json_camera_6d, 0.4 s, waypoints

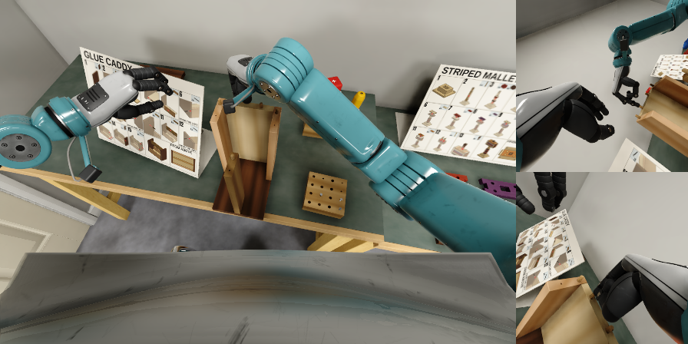R -48 -181 534, -16 29 94, -39 -90 21, 0, tips 21 45 80, 17 47 124, 6 44 74. L -194 -150 448, 42 -26 87, -62 62 48, 21, tips 15 -29 124, 21 -65 126, 4 -65 126. Base. Head 0 62. Camera 1478, 0 -47 -88
{"right": {"position": [-0.048, -0.181, 0.534], "rotation": [-0.908, 0.333, -0.256, -0.388, -0.899, 0.205], "gripper": 0.000, "thumb": [0.021, 0.045, 0.080], "index": [0.017, 0.047, 0.124], "middle": [0.006, 0.044, 0.074]}, "left": {"position": [-0.194, -0.150, 0.448], "rotation": [0.668, 0.737, -0.101, -0.617, 0.625, 0.478], "gripper": 0.021, "thumb": [0.015, -0.029, 0.124], "index": [0.021, -0.065, 0.126], "middle": [0.004, -0.065, 0.126]}, "base": [0.000, 0.000, 0.000], "head": [0.000, 1.084]}

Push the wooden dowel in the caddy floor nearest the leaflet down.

{"right": {"position": [-0.051, -0.184, 0.527], "rotation": [-0.908, 0.334, -0.253, -0.388, -0.897, 0.212], "gripper": 0.000, "thumb": [0.021, 0.045, 0.080], "index": [0.019, 0.040, 0.121], "middle": [0.006, 0.044, 0.074]}, "left": {"position": [-0.193, -0.149, 0.448], "rotation": [0.668, 0.737, -0.101, -0.617, 0.625, 0.478], "gripper": 0.021, "thumb": [0.015, -0.029, 0.124], "index": [0.021, -0.065, 0.126], "middle": [0.004, -0.065, 0.126]}, "base": [0.000, 0.000, 0.000], "head": [0.001, 1.083]}
